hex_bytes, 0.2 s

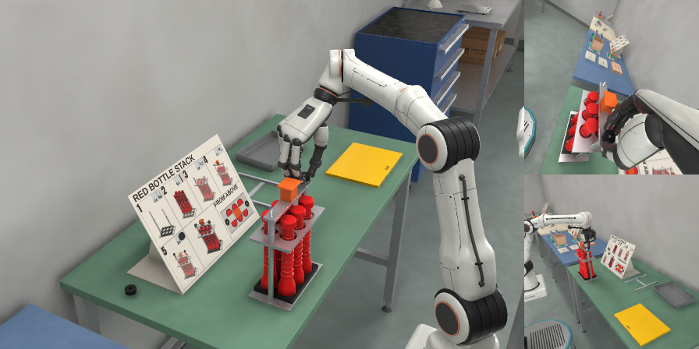R 111 758 1344, 1 100 -1, -81 0 -59, 22, tips 21 46 176, 33 88 177, 9 89 177, -14 58 90, -30 56 82. Base. Camera 1052, 0 49 87, 100 0 0

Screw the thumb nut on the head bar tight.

8007FD7FF80080BB8EF5280382E8007F67D07FA7FD7CC7F48018077D780880B7E4800800800
